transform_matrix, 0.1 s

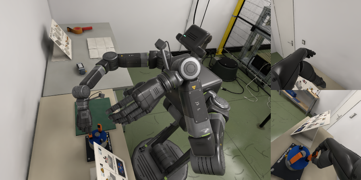R 558 -60 976, 0 7 -100, 23 97 7, 4, tips 15 33 124, 16 59 126, 7 45 63, -10 43 56, -22 42 51. L 498 189 1419, 60 -48 -64, -73 -66 -20, 96, tips 15 12 123, 21 -106 124, 4 -106 125, -13 -107 122, -28 -104 102. Base. Camera 653 534 1818, -38 -63 -67, -89 46 7
right matrix: -0.974 0.226 0.002 0.558 0.226 0.972 0.067 -0.060 0.013 0.066 -0.998 0.976; gripper: 0.004; thumb: 0.015 0.033 0.124; index: 0.016 0.059 0.126; middle: 0.007 0.045 0.063; ring: -0.010 0.043 0.056; little: -0.022 0.042 0.051
left matrix: 0.326 -0.727 0.604 0.498 -0.584 -0.658 -0.476 0.189 0.744 -0.197 -0.639 1.419; gripper: 0.096; thumb: 0.015 0.012 0.123; index: 0.021 -0.106 0.124; middle: 0.004 -0.106 0.125; ring: -0.013 -0.107 0.122; little: -0.028 -0.104 0.102
base: 0.000 0.000 0.000

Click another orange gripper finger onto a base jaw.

right matrix: -0.974 0.227 0.003 0.558 0.226 0.972 0.067 -0.060 0.013 0.066 -0.998 0.970; gripper: 0.000; thumb: 0.017 0.045 0.121; index: 0.018 0.049 0.122; middle: 0.007 0.045 0.064; ring: -0.011 0.043 0.055; little: -0.021 0.042 0.051
left matrix: 0.326 -0.727 0.604 0.498 -0.583 -0.658 -0.477 0.189 0.744 -0.197 -0.639 1.419
